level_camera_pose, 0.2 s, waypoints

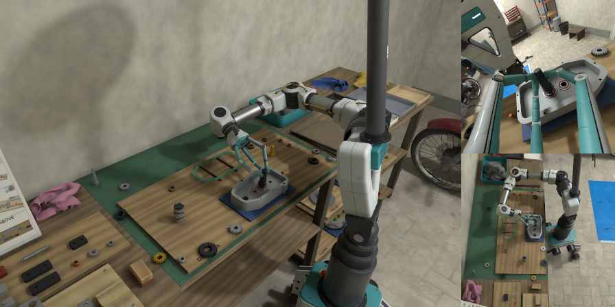R 148 768 1017, 58 35 -73, -62 77 -12, 10, tips 0 -8 198, 17 10 198, -5 -4 194. Base. Camera 872, 2 56 83, 100 -3 0
R537692504558535427438577488010t500500500i500500500m500500500 B500500500

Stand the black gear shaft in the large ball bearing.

R537692504558535427438577488039t500526489i462465473m530489483
